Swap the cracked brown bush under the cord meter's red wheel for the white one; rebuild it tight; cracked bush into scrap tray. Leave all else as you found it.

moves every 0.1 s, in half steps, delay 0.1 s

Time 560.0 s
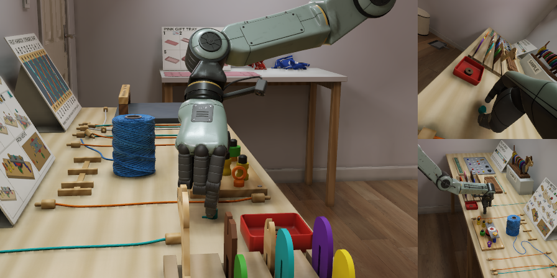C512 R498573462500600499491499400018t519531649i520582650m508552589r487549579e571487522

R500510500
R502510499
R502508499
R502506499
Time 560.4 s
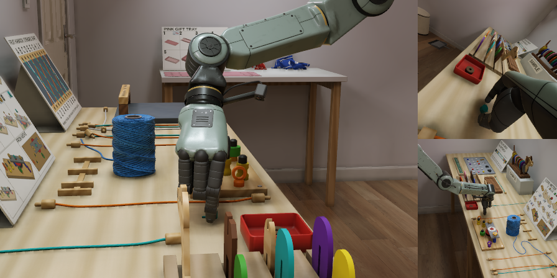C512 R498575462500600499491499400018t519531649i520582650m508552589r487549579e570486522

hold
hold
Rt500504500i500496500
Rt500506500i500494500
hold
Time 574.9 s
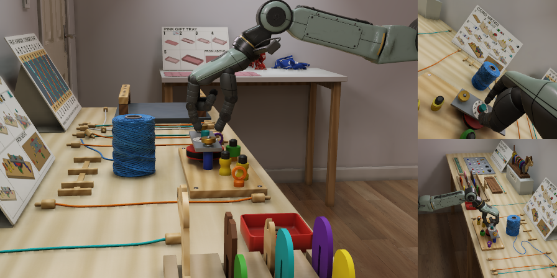C512 R498555539494600501400494496013t520534648i520579650m508553589r487548580e616510544

R515502500
R510502499
R506504500
R504506501
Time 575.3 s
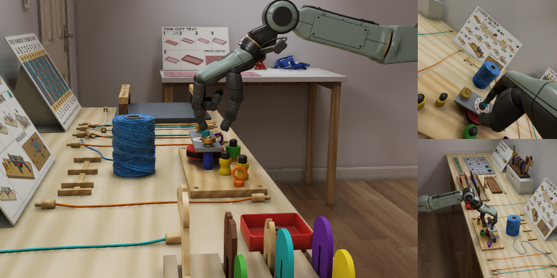C512 R500555539493600501400493496014t520534648i520580650m508553589r487548580e619511544

hold
hold
hold
R506506500i500498499
R509506502
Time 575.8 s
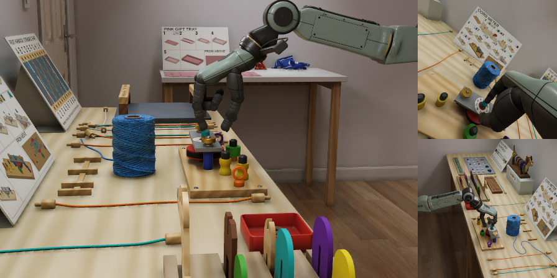C512 R500555539493600500400493496014t520534648i520580650m508553589r487548580e619511544

R509506502i501496499
R509508502
R507510502i501493499
R506514500i501492499
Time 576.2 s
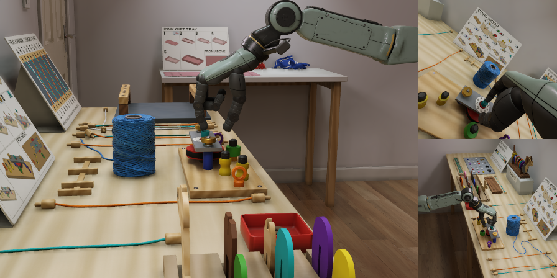C512 R501555539493600500400493496016t519534648i520583650m508553589r487548580e621511544

R506516500i501491499
R506520500i501490499
R506522500
R507524502i501490498
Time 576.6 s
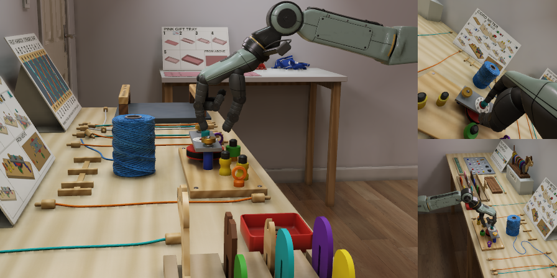C512 R501555539491600500400491496015t519534648i520582651m508553589r487548580e621511544

R507528502i501490498
Ri501490498
Ri501490498
R511528501
Ri501489498
hold
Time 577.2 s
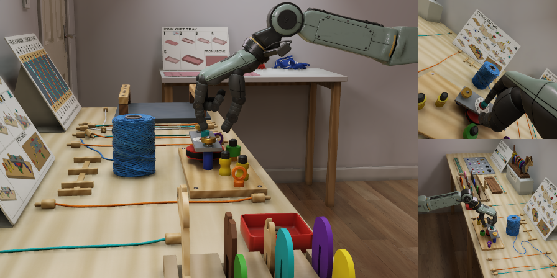C512 R501556539490599500401490496014t519533648i520580650m508553589r487548580e621511544

Rt500498500i501491498
R509524502
R509520502
R507516502
R504510501
R502504501500500494500
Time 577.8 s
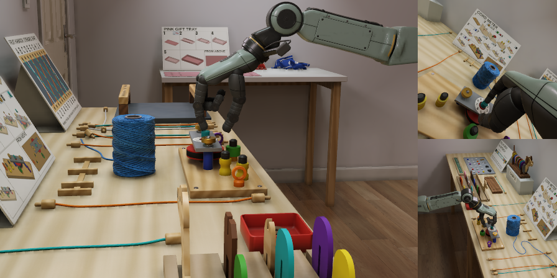C512 R501555539491600500401491496016t519532648i520580650m508553589r487548580e621511544

R498498501
R490498501
R477498500i499503500
R475504501i499507501
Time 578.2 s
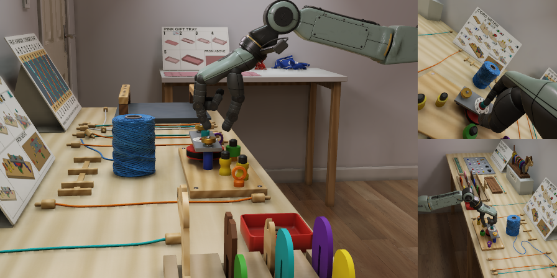C512 R500555539493600500400493496012t519532648i521572648m508553589r487548580e619511544

R479506500i499508501
R488512501
R496514501
R500514500
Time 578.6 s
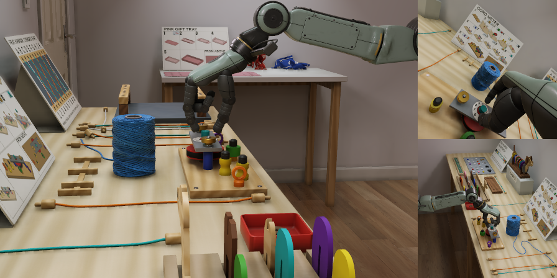C512 R495557539494600500400494496015t519532648i521579649m508553589r487548580e615510544

R500512500
R500512500
R500510500
R500506500
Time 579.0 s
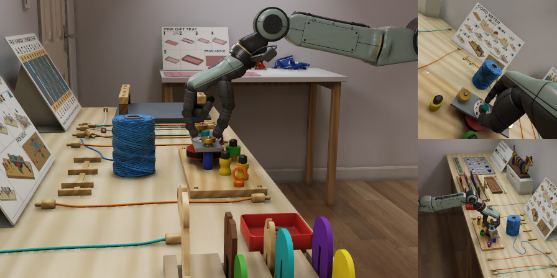C512 R495560539494600500400494496016t519532648i520580649m508553589r487548580e615510544

hold
hold
hold
hold
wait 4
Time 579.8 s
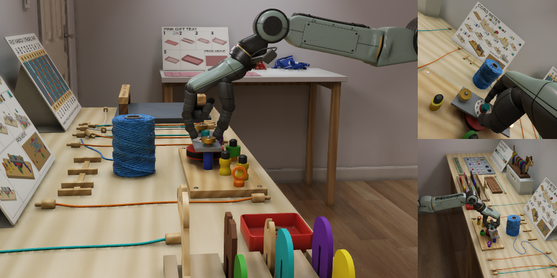C512 R495560539494600500400494496016t519532648i521581650m508553589r487548580e615510544

hold
hold
hold
hold
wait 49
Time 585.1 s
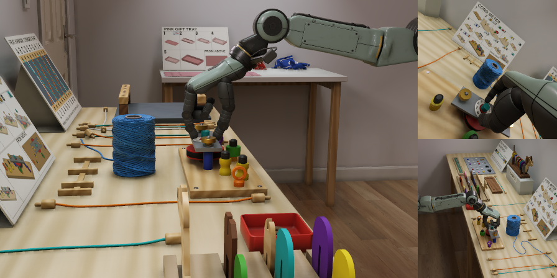C512 R495560539494600500400494496016t519532648i521581650m508553589r487548580e615510544

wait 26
R500500500t500501500i499501500
Rt500505500i500497500
Ri500494500
R499500498t500501500i501491500
Rt501503500i500499500m500500499r500500499
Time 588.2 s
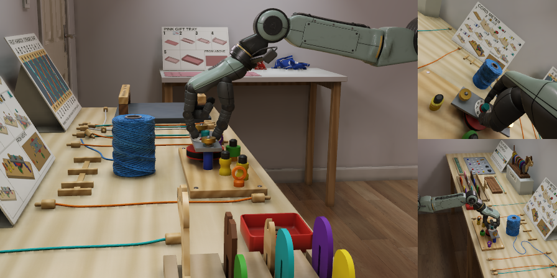C512 R496560539494600500400494496013t519534649i521578650m508553589r487548580e615510544

Rt501505499i500500499m500500497r500500497
Rt500506499i499501499m500500496r500500496
Rt500506499m500500496
Rr500501497
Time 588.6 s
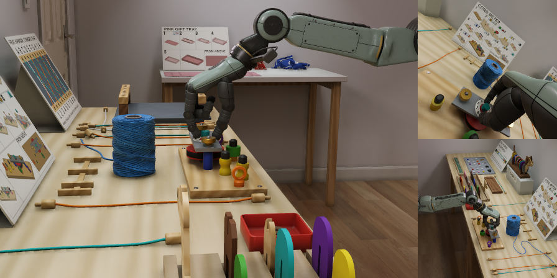C512 R496560539494600500400494496011t519534649i521576649m509553586r487549577e615510544

hold
Rm499500499
hold
hold
hold
Ri500499500
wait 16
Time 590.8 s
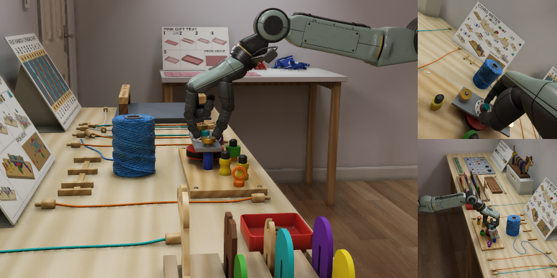C512 R496560539494600500400494496011t519535649i521576649m508553584r487550574e615510544

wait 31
R496500501
hold
R496498501
R498496501
R498496501
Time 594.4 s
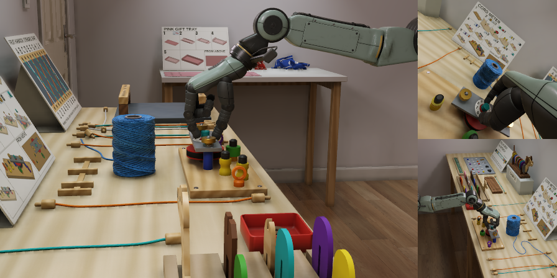C512 R496560539494600500400494496011t519535649i521576649m508553584r487550574e615510544

hold
Rt500500501i500501501m500500506r500499505
Rt500502501i500499501
hold
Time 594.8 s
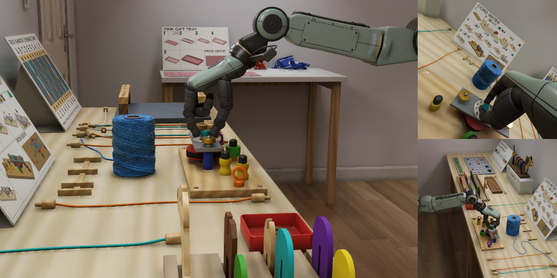C512 R495559539494600500400494496007t520539648i521576649m508553585r487549575e615510544

Rt500502500i500496500
R499500498t500503499i500499500
Ri500498499m500500497r500500498
Rt500505499i500497499m500500496r500500497
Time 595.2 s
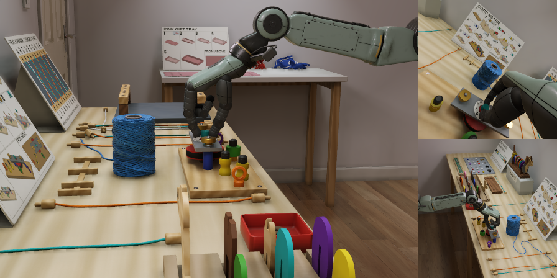C512 R495559539494600500400494496005t519540649i521574650m508553589r487549579e615510544

R500498500r500500496
Rm500499497r500501497
R500496500
Rt501504499m500500498
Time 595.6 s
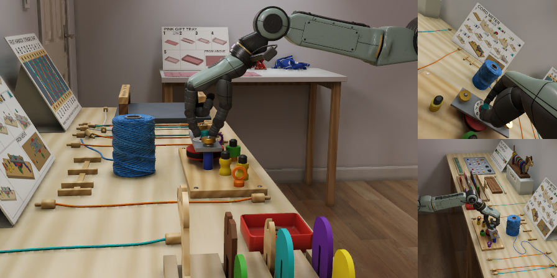C512 R495559539494600500400494496004t519541649i521574650m508553585r487549575e615510544

R500496500
hold
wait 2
R500500500
R500502500
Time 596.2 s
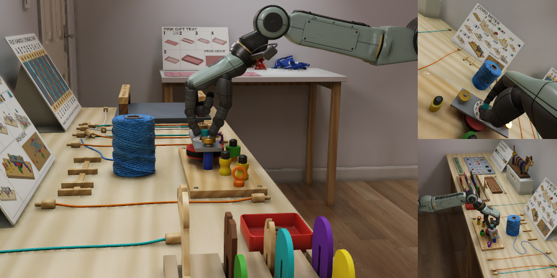C512 R495558539494600500400494496004t519541649i521574650m508553584r487550575e615510544

R500504500
R500504500
R500504500
R500504500
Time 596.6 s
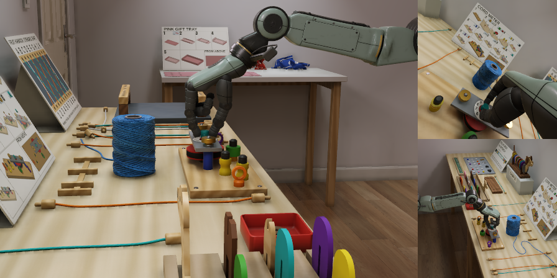C512 R495559539494600500400494496004t519541649i521574650m508553584r487550575e615510544

R500504500
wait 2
Rt500502500i500499500
Rt500501500i500501500
Rt500499500
Ri500501500
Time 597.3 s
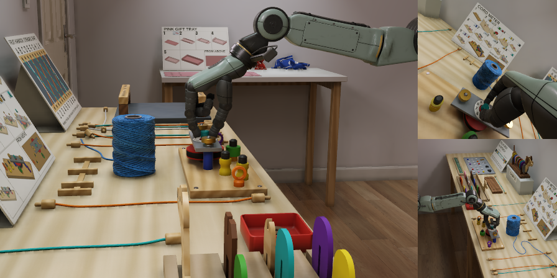C512 R495559539493600500400493496004t519540649i521574650m508553584r487550575e615510544

Rt500497500i499501500m500500501r500500501
Rt500493500i499505500m500500503r500499502
Rt500491500i498508500m500500504r500499504
Rt500489500i498511500m499500504
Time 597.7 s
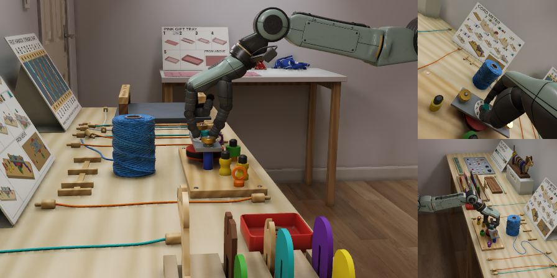C512 R495559539494600500400494496008t519538649i521577650m508553585r487549576e615510544

Rt501490500i499508500r500500503
Ri500504500m500500502
Rt500497500
hold
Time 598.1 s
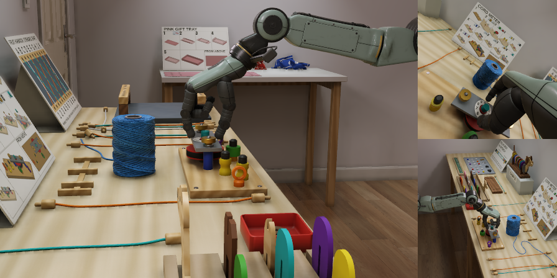C512 R495560539494600500400494496024t520527649i520587650m508553589r487549579e615510544

hold
hold
R500492500t500498500i500502500
R500486500t500494500i500506500
R500478500t500491500i500509500
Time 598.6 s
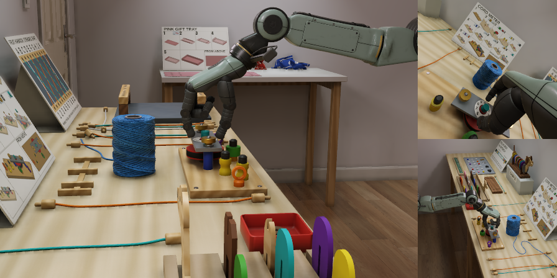C512 R495559539494600500400494496026t519525649i520587650m508553589r487549580e615510544

R500472500t500490500i500509500
R500468500
R498464501
R497458503501496496500
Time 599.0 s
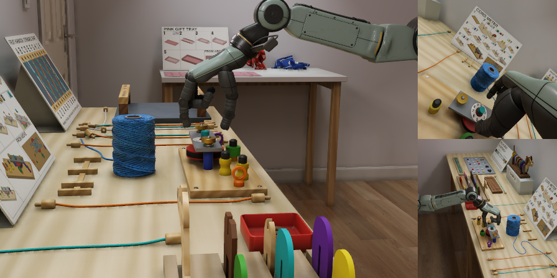C512 R496553539493600500400493496041t519515649i520597650m508553589r487549580e614510544

R497454505500494494500
R497458505500494494500
R497462503501492496500
R499468502499494496500
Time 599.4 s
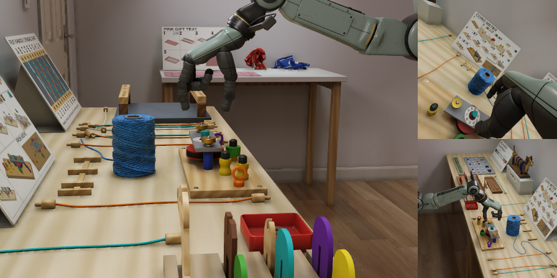C512 R495544540496600501400496493043t519514649i520598650m508553589r487549580e610509545

R499474502499496496500
R498478501501496496500
R498482501
R498490501499498498500
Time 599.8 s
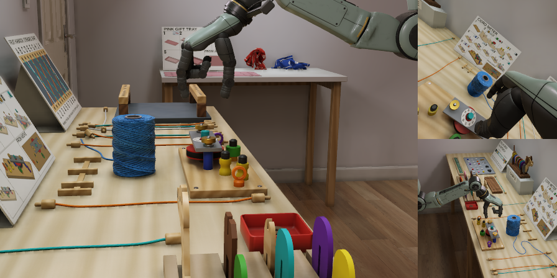C512 R495537540499600500401499488043t519514649i520598650m508553589r487549580e606509545

R500496500
hold
hold
R507496510500502500500t500499500i500501500
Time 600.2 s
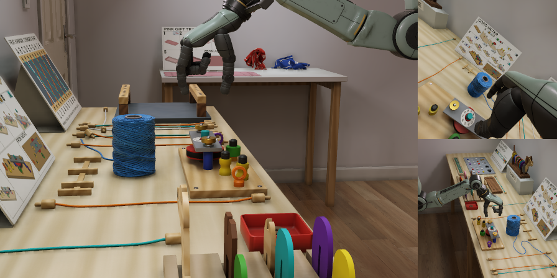C512 R495536540500600500401500488043t519514649i520598650m508553589r487549580e605508545

R514492519t500496500i500505500
R518488526500504500500t500492500i500508500
R522484533t500490500i500510500
R527482538500506500500t500489500i500511500
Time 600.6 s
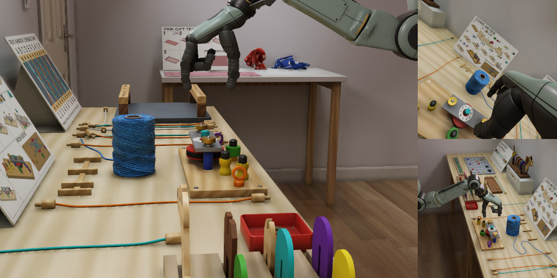C512 R498534545500600500401500490051t519508649i520604650m508553589r487549580e606509546

R531478543500506500500t500489500i500511500
R535474551502506499500t500489500i500511500
R539472558502508499500t500489499i500510499
R543476559499510498500t500491498i500508498
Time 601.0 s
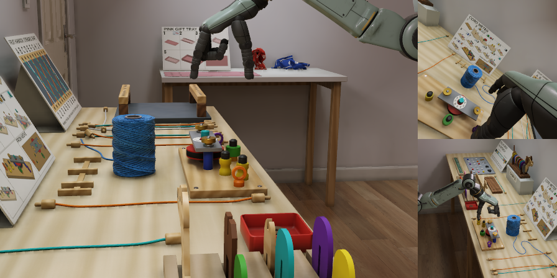C512 R504529554499600500400499494070t519496649i520617650m508553589r487549580e611510547

R544480560499508498500
R546486560502508499500
R548492559501510498500
R542494555499508498500
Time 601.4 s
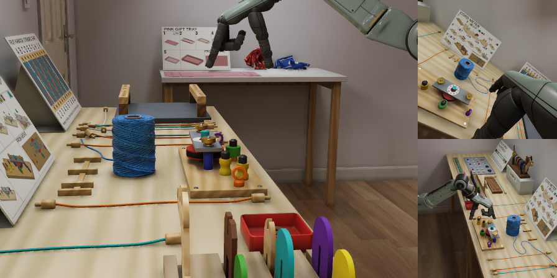C512 R515525569499600500400499501082t519487647i520623649m508553589r487549580e616510549

R539496549499506498500
R533496543502506499500
R527494536502506499500
R522496527
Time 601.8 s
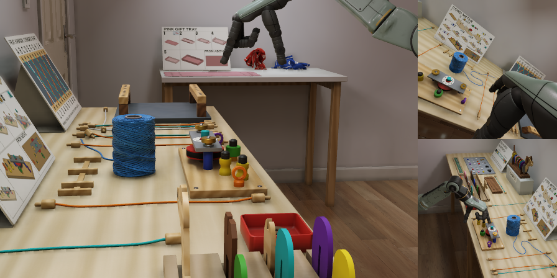C512 R523523579499600500400499506082t519487647i520623649m508553589r487549580e620511549

R516496519501502498500
R507498510
R501500504500502500500
hold
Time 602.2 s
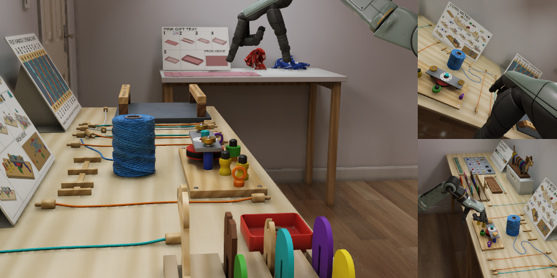C512 R526523583500600501400500508082t519487647i520623649m508553589r487549580e620511549

hold
hold
hold
hold
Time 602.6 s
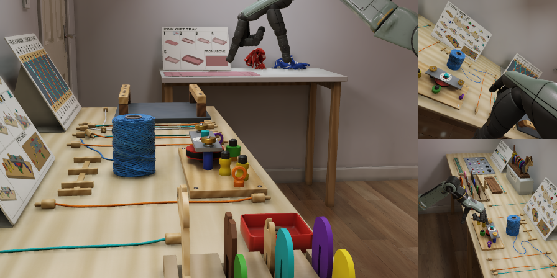C512 R526523583500600500400499509082t519487647i520623649m508553589r487549580e620511549

hold
hold
hold
hold
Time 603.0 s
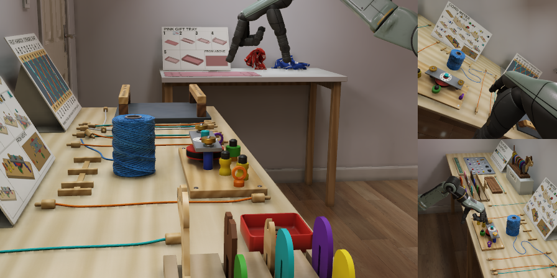C512 R526523583500600500400500509082t519487647i520623649m508553589r487549580e620511549

hold
hold
hold
hold
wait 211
done
